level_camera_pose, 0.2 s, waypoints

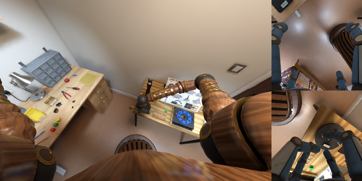R 74 880 342, 8 99 11, 56 -14 81, 23, tips 0 0 163, 45 0 182, 0 43 183, -45 0 182. L -660 567 -194, 1 100 0, 19 -1 98, 195, tips 0 110 179, 110 0 179, 0 -110 179, -110 0 179. Base. Camera 988, 0 84 55, 100 0 0
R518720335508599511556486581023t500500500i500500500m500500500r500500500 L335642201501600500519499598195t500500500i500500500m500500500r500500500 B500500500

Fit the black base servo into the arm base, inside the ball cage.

R517715337508599511561486578000t500517483i488500498m500485495r512500498
